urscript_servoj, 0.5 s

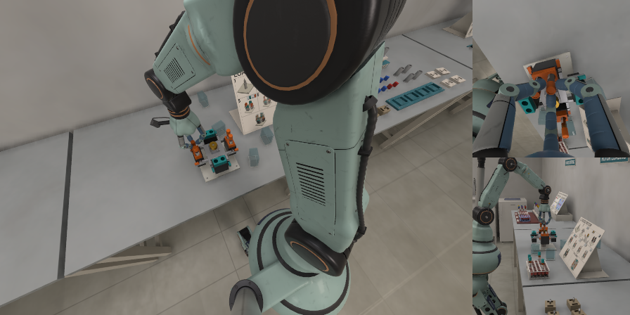R joints -24 16 105 -4 53 73, 417 186 176, 0 0 -100, 68 -73 0, 18, tips 0 -18 146, 15 8 146, -14 8 146. Torso joints 291. Base. Camera 32 182 665, 45 -21 -87, -42 -91 0
servoj([-0.4197, 0.2867, 1.8337, -0.0622, 0.9176, 1.2714])
rq_move(222)
set_thumb([0.000, -0.018, 0.146])
set_index([0.015, 0.008, 0.146])
set_middle([-0.014, 0.008, 0.146])
set_torso([0.291])
set_base([0.000, 0.000, 0.0000])

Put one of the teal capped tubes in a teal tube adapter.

servoj([-0.3641, 0.1929, 1.8399, -0.0364, 0.9999, 1.2240])
rq_move(206)
set_thumb([0.000, -0.022, 0.146])
set_index([0.019, 0.011, 0.147])
set_middle([-0.019, 0.011, 0.147])
